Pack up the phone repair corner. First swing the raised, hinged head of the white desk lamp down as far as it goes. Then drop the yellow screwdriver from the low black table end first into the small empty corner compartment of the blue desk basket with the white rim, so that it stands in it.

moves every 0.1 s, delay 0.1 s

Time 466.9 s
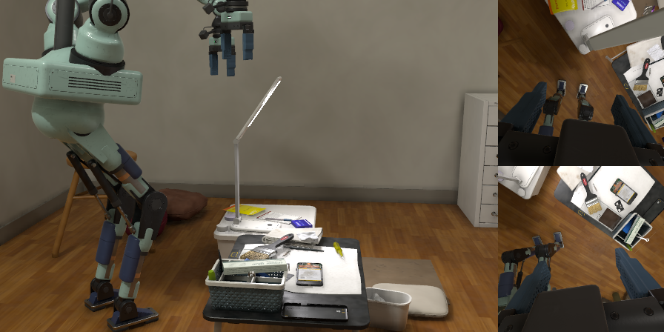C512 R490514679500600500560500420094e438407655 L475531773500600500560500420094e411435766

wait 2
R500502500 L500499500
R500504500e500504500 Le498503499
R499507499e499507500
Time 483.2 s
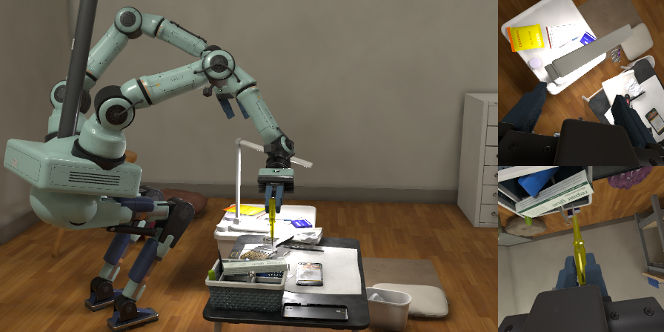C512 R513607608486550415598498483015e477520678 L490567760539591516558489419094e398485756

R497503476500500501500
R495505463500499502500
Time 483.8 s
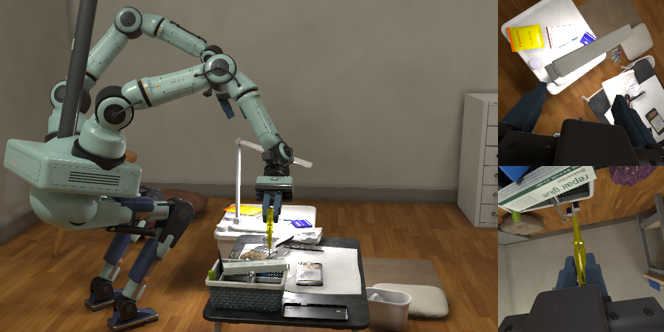C512 R511609595486550414599500483015e479523673 L490567760539591516558489419094e398485756

R498539479
R499544487
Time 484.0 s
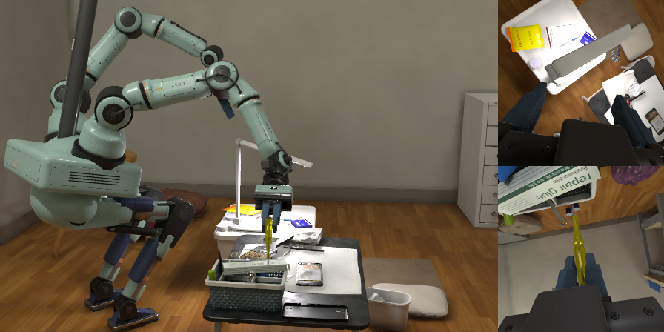C512 R510615588486549414599500484015e480528670 L490567760539591516558489419094e398485756

R499545491
R499540493
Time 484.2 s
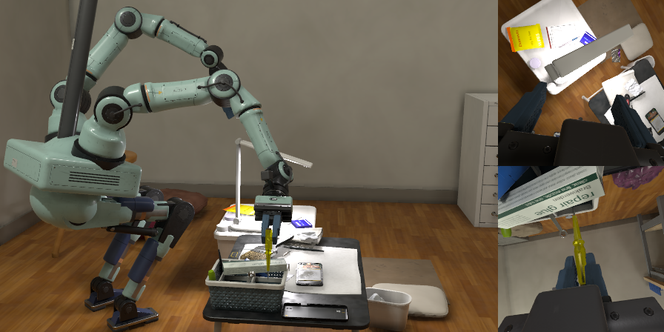C512 R510622586486549414599500484015e481534669 L490567760539591516558489419094e398485756

R500534496
R500526497
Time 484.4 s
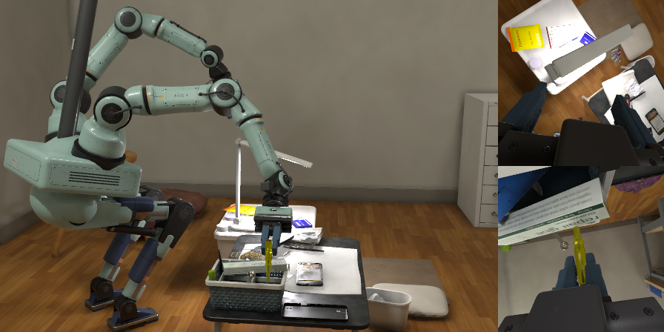C512 R509628585486549414599500484015e482540667 L490567760539591516558489419094e398485756

R500520498
hold
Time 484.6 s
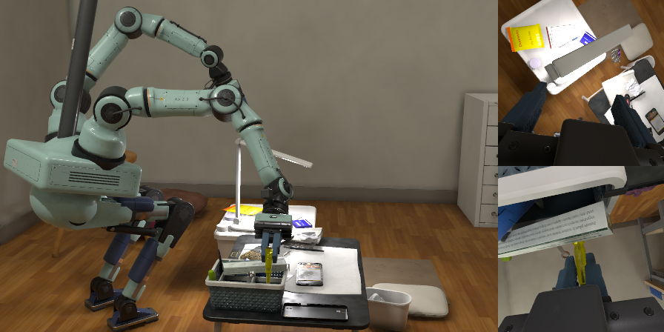C512 R510633585486549414599500484015e482545667 L490567760539591516558489419094e398485756

R500506499
hold
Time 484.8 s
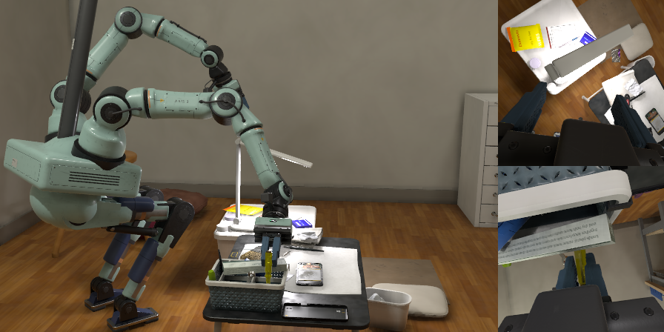C512 R509634585486549414599500484015e483547666 L490567760539591516558489419094e398485756

hold
hold
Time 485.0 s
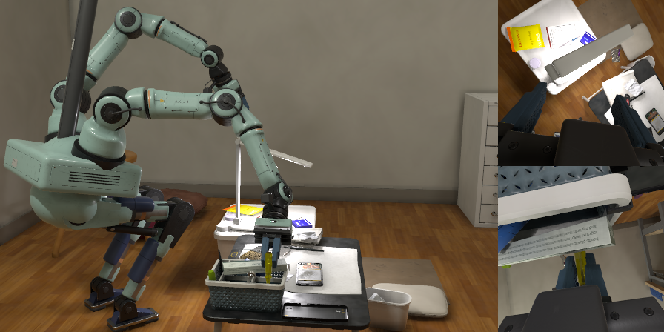C512 R509635584486549414599500484015e483547666 L490567760539591516558489419094e398485756

hold
R500500500500500500518
hold
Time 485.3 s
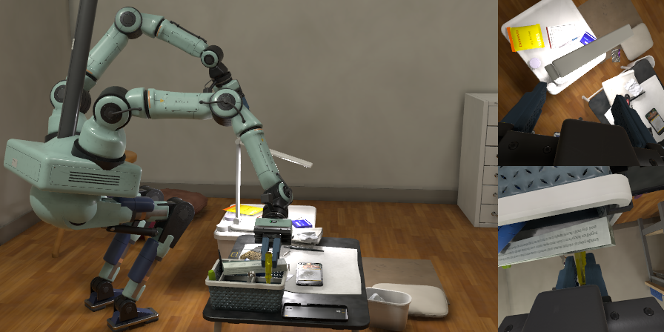C512 R509635584486549414599500484015e483548666 L490567760539591516558489419094e398485756

hold
hold
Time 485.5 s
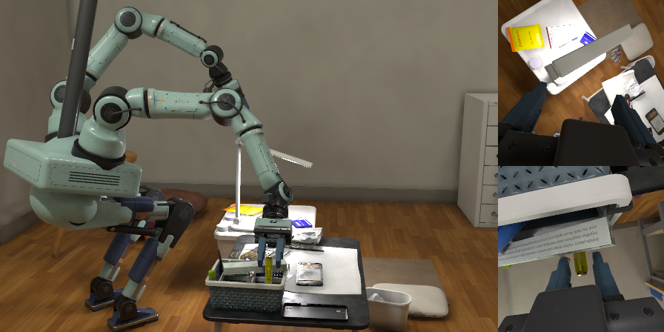C512 R509635584486549414599500484033e483548666 L490567760539591516558489419094e398485756

R500497503
R501491507
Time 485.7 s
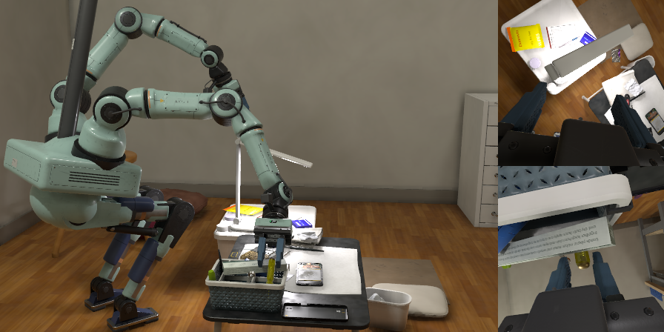C512 R509635584486549414599500484033e483548666 L490567760539591516558489419094e398485756

R502481514
R504470522
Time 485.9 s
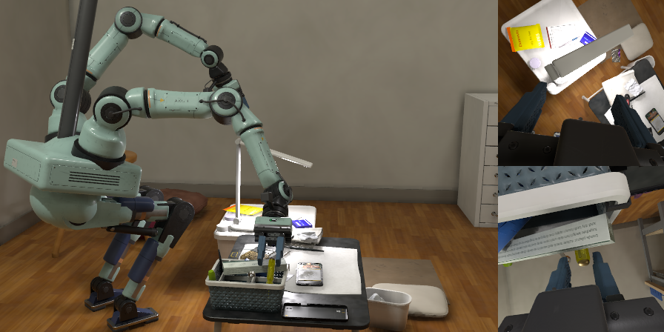C512 R510633586486549414599500484033e483547666 L490567760539591516558489419094e398485756

R504460527
R505451530
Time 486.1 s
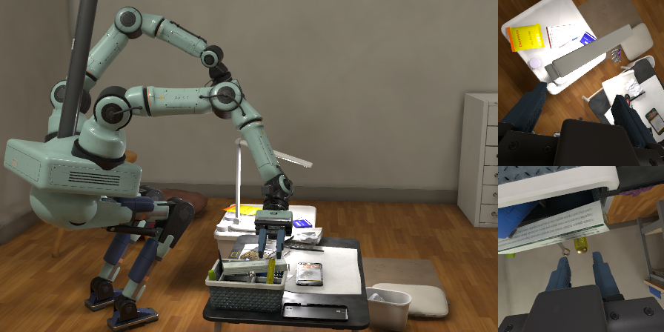C512 R510629589486549414599500484033e482543668 L490567760539591516558489419094e398485756

R504444530500500501540
R504440531500500501540
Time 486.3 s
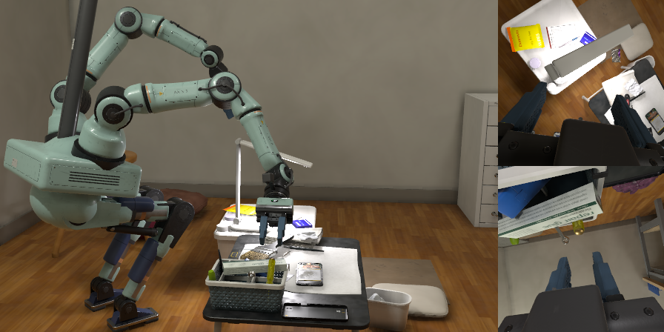C512 R511623592486549414599500484033e482536671 L490567760539591516558489419094e398485756

R503442528500500501540
R503450524500500500531
